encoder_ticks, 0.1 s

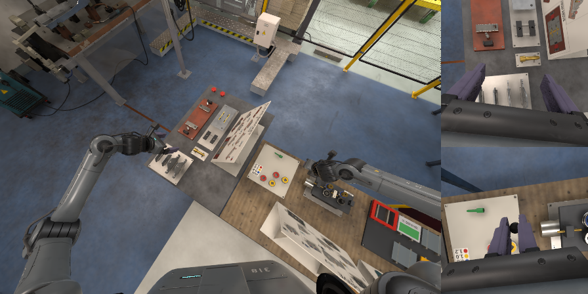R joints 52 81 -97 108 -30 -37 -44, 374 -491 157, 34 -22 -92, -55 -84 0, 17. L joints 24 45 -27 99 -66 -25 -127, 524 229 250, 37 -41 -83, -77 -64 -3, 94. Torso joints 682. Camera 216 -4 931, 36 -3 -93, -8 -100 0
2638,2964,939,3273,1702,1632,1544,17,2316,2556,1737,3172,1300,1762,597,94,682

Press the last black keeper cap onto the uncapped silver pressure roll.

2605,3028,930,3306,1737,1619,1586,0,2316,2556,1737,3172,1300,1761,598,94,682
